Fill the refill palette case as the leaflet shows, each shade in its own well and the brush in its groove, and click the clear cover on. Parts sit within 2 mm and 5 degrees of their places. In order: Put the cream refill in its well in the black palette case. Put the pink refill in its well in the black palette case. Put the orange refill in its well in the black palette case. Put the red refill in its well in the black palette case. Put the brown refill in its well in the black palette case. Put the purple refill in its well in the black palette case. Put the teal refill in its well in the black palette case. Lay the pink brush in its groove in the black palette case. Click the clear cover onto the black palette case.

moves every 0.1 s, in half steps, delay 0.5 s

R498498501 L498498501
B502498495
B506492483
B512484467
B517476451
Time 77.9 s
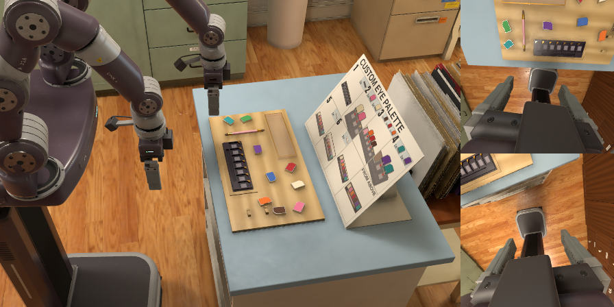C546 R456728453500600500503500400094e415615443 L488736526500600500503500400094e439630529

R503502489 B520470439
B522467432
L497498497 B524466430
B523467432
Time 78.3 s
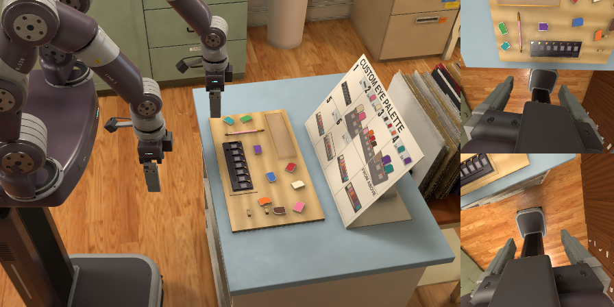C546 R456727448500600499498499400094e416615438 L492735519500600499498499400094e443630523

B520470439
B516476450
B512483465
B507492482
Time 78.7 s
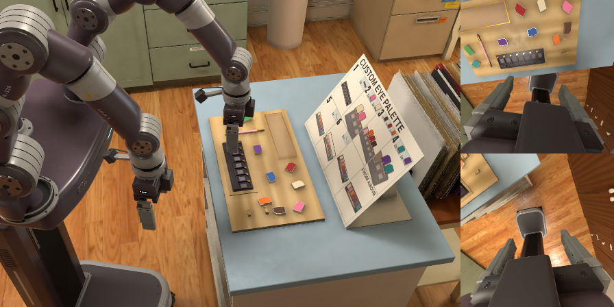C546 R458728418500600500479500402094e415615418 L506736481500600500479500402094e458630495

hold
hold
hold
hold
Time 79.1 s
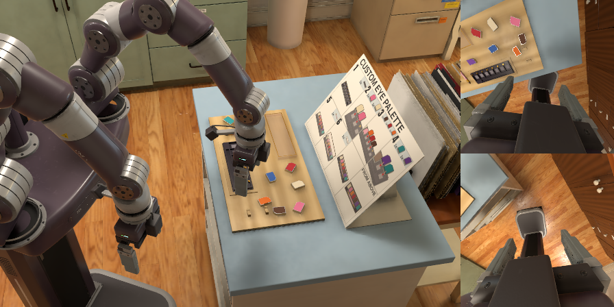C546 R454728395500600501465500406094e412615402 L511736450500600501465501406094e466629472

hold
L509508508500506500460
L521522527500514500460
L541544552500526500469
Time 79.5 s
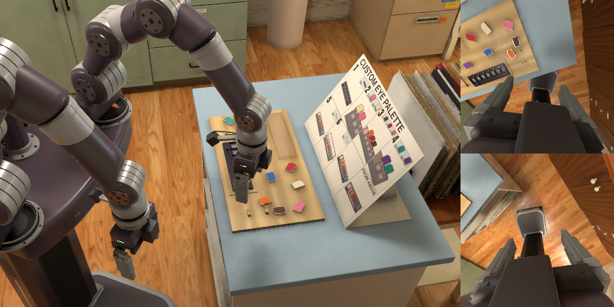C546 R453727395500600500464500407094e412615401 L511736450500600500464500407094e467629471

L562562571499538498500
L574576584499544498500
L582582588501548497500
L582582590501550497500
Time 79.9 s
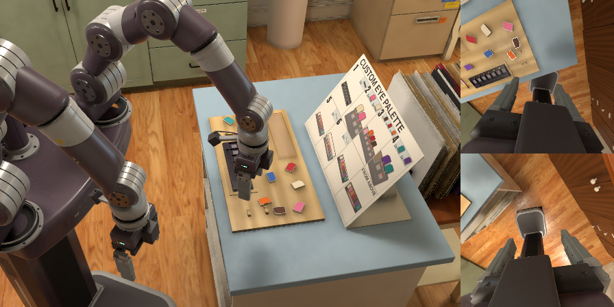C546 R453728394500600500464500407094e412615401 L514738452499600500460500409054e469631472

L582580590501550497500
L577574587501548497500
L571568579501544497500
L551556557501532496500
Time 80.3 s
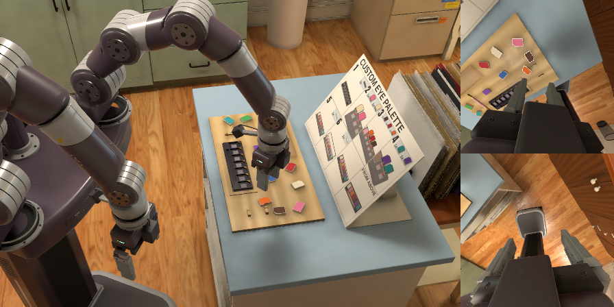C546 R454728395500600500464500407094e412615401 L529753468499600500434499425042e483644479

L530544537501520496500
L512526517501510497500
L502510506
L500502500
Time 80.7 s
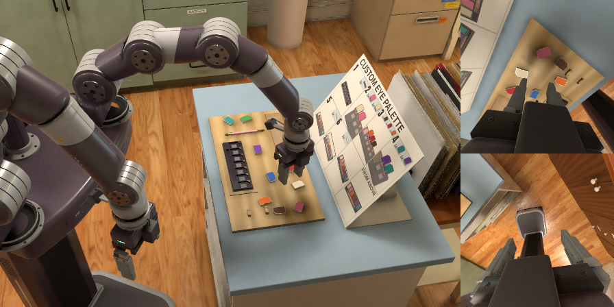C546 R454728395500600500464500407094e412615401 L545769485499600500412499452042e495664489

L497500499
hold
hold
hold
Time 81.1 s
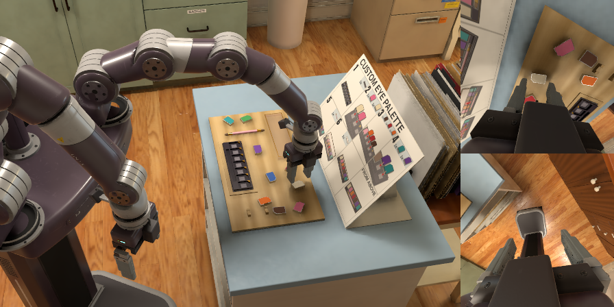C546 R454728395500600500464500407094e412615401 L549776491499600500408499461042e498672492

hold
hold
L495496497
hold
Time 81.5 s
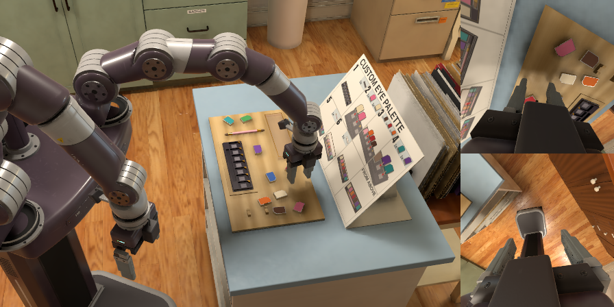C546 R454728395500600500464500407094e412615401 L549776491500600500408500460042e498672492

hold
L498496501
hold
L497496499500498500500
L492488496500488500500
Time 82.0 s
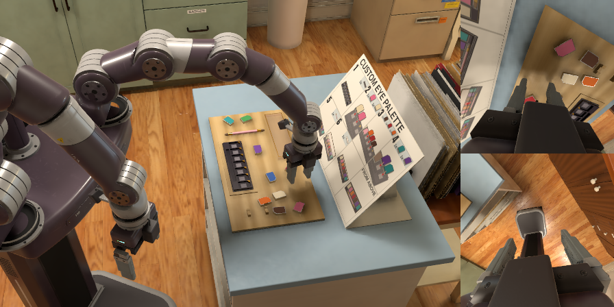C546 R454728395500600500464500407094e412615401 L549776490500600500408500460042e498671491

L489482493500474500500
L481484487499450498500
L473492481500426500500
L468498477500412500500
L467498475500406500500
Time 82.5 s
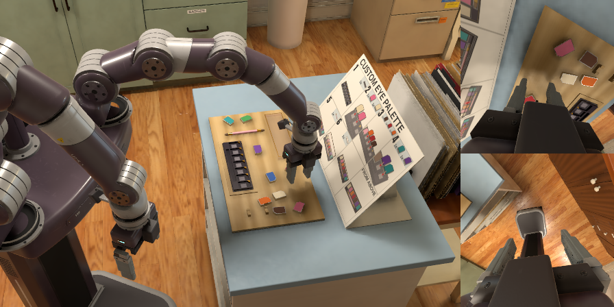C546 R454728395500600500464500407094e412615401 L549775490500600500410500457042e497671491

L467498475500402500500
L467498475498402501500
L469498476498408501500
L473498479500416500500
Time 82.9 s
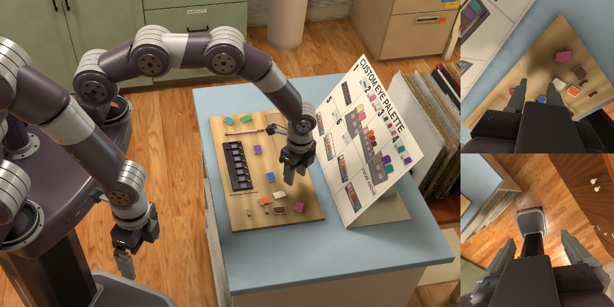C546 R454728395500600500464500407094e412615401 L544774487500600500440501420042e496666489

L476504484500438500500
L484508490498460501500
L492510496498480501500
L497508499500494500500
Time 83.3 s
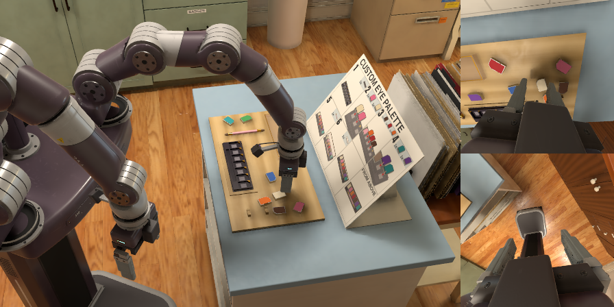C546 R454728395500600500464500407094e412615401 L538773481501600500506500400042e493662486

L497504499
hold
hold
hold
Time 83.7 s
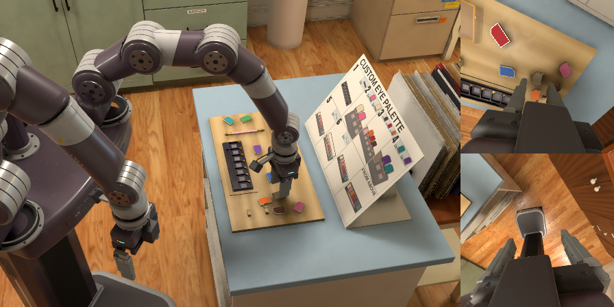C546 R454728395500600500464500407094e412615401 L535775479500600500537500407042e493662484

L501516502500500500489
L503532501
L500532500
L500518500
hold
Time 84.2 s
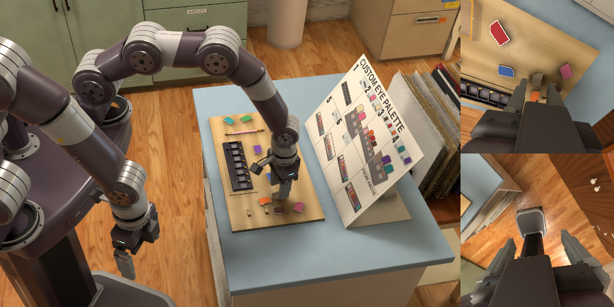C546 R454728395500600500464500407094e412615401 L535776479500600500538500408042e493663484

hold
L496498499500500500469
hold
hold
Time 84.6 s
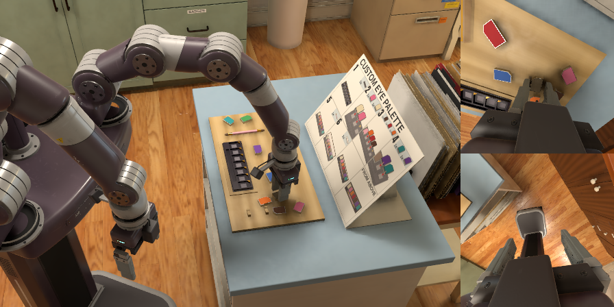C546 R454728395500600500464500407094e412615401 L535782479500600500538500408031e495668484

hold
hold
hold
L498484501
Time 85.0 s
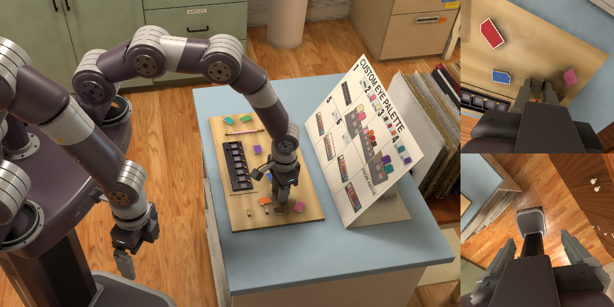C546 R454728395500600500464500407094e412615401 L535782479500600500538500408022e495668484

L498470501
L501470502
L499484504
L501500504
L501512504
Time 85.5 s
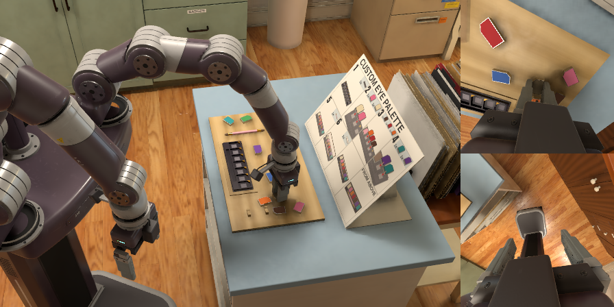C546 R454728395500600500464500407094e412615401 L535781479500600500538500408022e494667484

L501514502
L498512501
L496506501
hold
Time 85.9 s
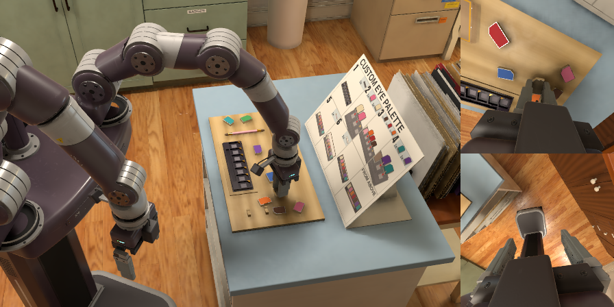C546 R454728395500600500464500407094e412615401 L535778480500600500538500408022e494665485

hold
hold
L497502499
L497506499
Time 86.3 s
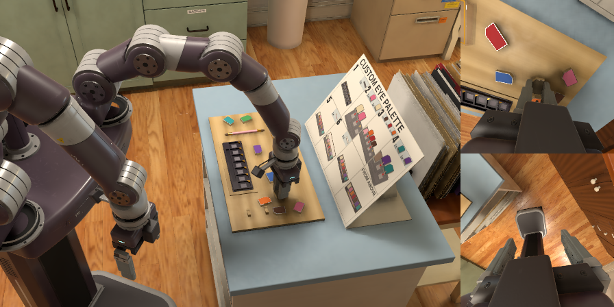C546 R454728395500600500464500407094e412615401 L536781480500600500538500408022e495667485

L498506501
L498502501500500500515
L498500501500500500509
hold
hold
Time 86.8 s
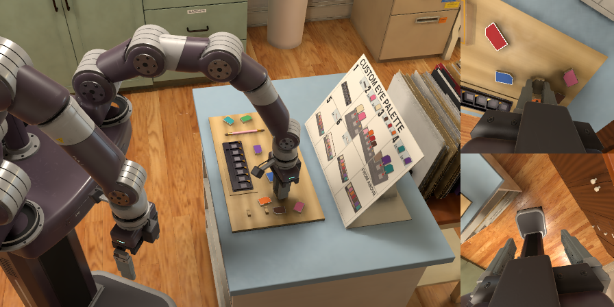C546 R454728395500600500464500407094e412615401 L536781480500600500538500408022e495668485

hold
hold
L497484499
L497468499500502500511
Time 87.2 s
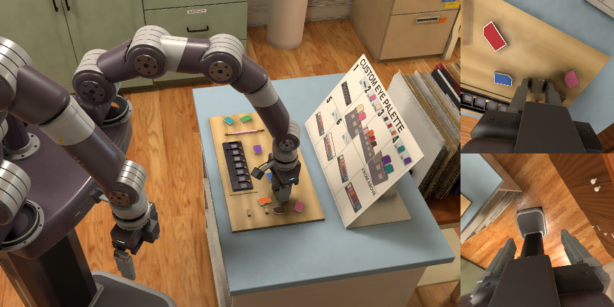C546 R454728395500600500464500407094e412615401 L536782480500600500538500408031e495668485

L499460498500512500500
L498462501500528500500
L498472501500552500500
L498486501500574500500
L498494501500588500500
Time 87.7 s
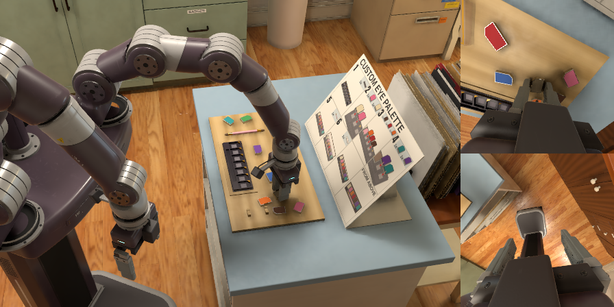C546 R454728395500600500464500407094e412615401 L536779480500600500538500407033e494666485

L498498501500596500500
L498498501500598500500
L498498501500598500500
L498498501500594500500
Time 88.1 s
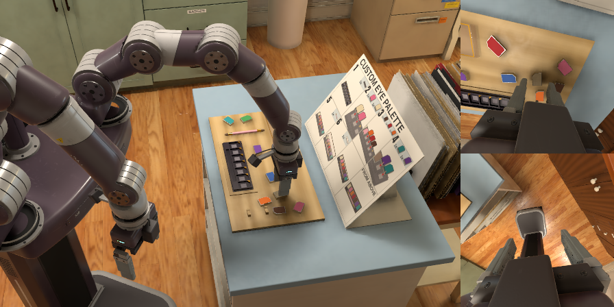C546 R454728395500600500464500407094e412615401 L536774480500600500503500400042e493662485

L498500501500586500500
L500504500500564500500
L500508500500540500500
L498510501501518497500
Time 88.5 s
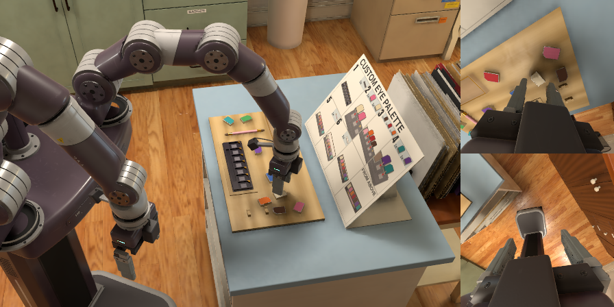C546 R454728395500600500464500407094e412615401 L536774480500600500437500422042e493662485

L498506501501506497500
L497502499
hold
hold
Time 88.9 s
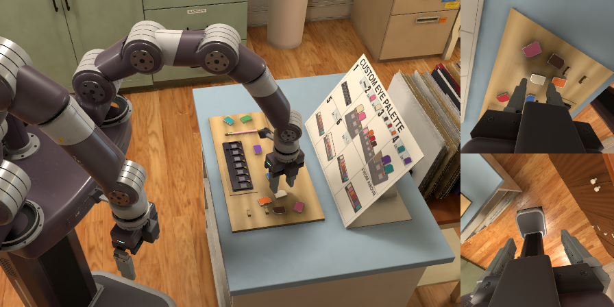C546 R454728395500600500464500407094e412615401 L536775480499600500408499460042e493663485

hold
L497516499500498500503
L495532497
L495532497500498500495
L497518499
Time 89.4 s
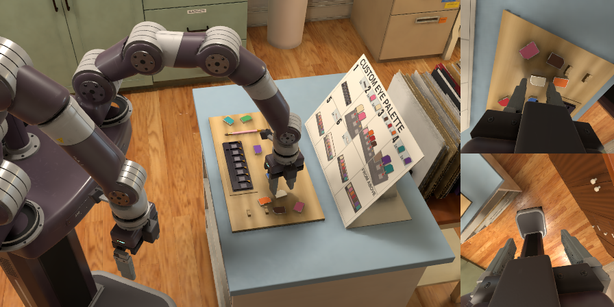C546 R454728395500600500464500407094e412615401 L536776480500600500407500463042e493664485

hold
L498500501
hold
L498498501500500500460
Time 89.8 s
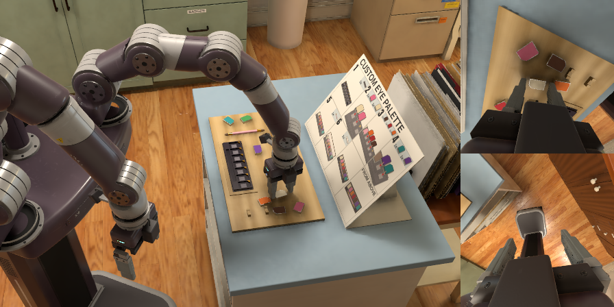C546 R454728395500600500464500407094e412615401 L536781480500600500408500462039e495668485

hold
hold
hold
hold
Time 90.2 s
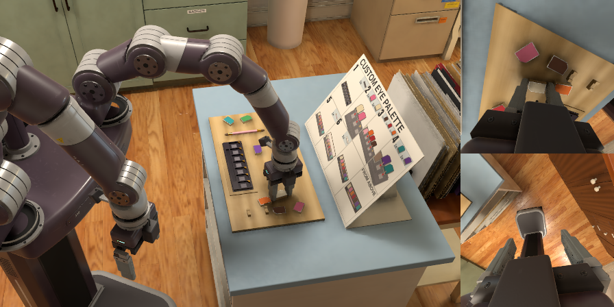C546 R454728395500600500464500407094e412615401 L536782480500600500408500461040e495669485

hold
L497484499
L496470501
L490460514500502500500
L478462530500504500500
L461472556500506500500
L444484582501510502500
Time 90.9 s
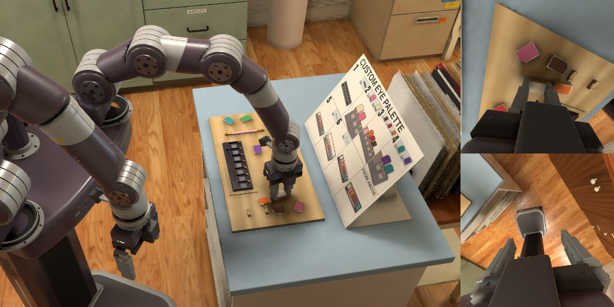C546 R454728395500600500464500407094e412615401 L536782480500600500408500461033e495668485

L435492600504512507500
L429498610509514510500
L426500613512514511500
L426500611512514511500
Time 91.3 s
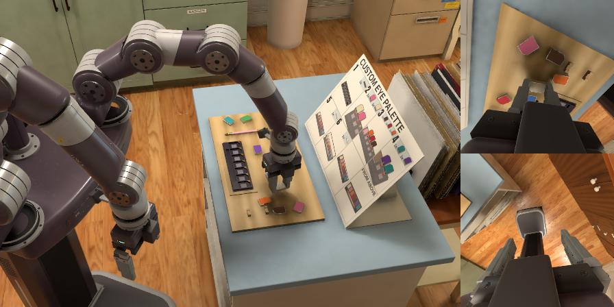C546 R454728395500600500464500407094e412615401 L533775484501600500407501463033e492660489

L430498605512514511500
L435500595510512512500
L451508570509510510500
L467516544506506506500
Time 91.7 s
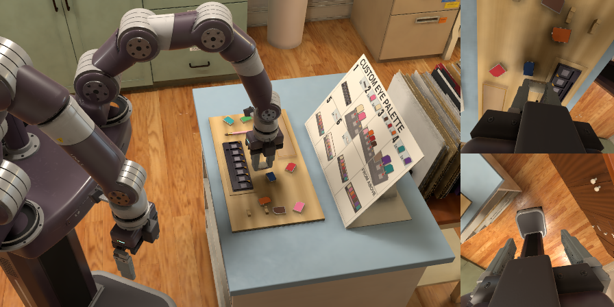C546 R454728395500600500464500407094e412615401 L519774505497600503404498472033e488655502

L485516519
L494510508
L498504501
hold
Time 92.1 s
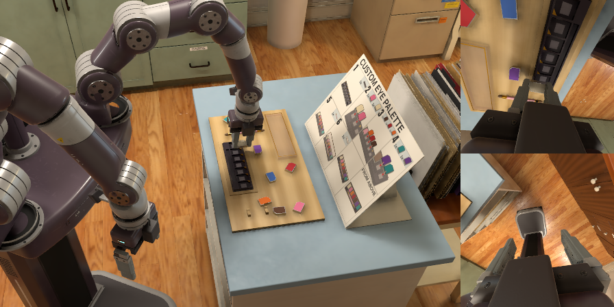C546 R454728395500600500464500407094e412615401 L507774524491599509402493480033e485653511

hold
hold
hold
L499500490
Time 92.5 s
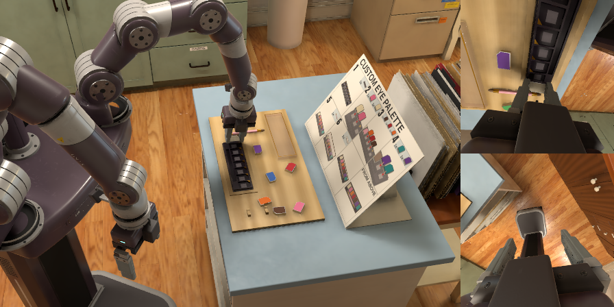C546 R454728395500600500464500407094e412615401 L503778530488599512402490482033e485656515

L501500483
L500502487502502499500
L498504494
L497506499
L497506499
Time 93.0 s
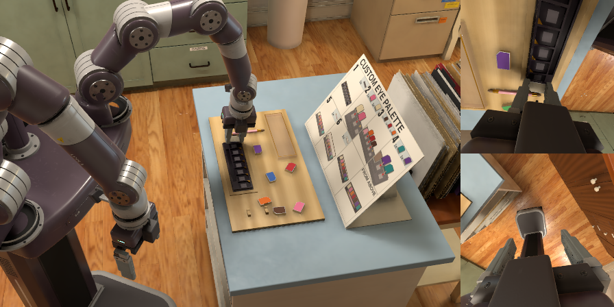C546 R454728395500600500464500407094e412615401 L503778530488599512402490482033e485657515

L499504498
L503500495
L505498494
L504498492497500499500
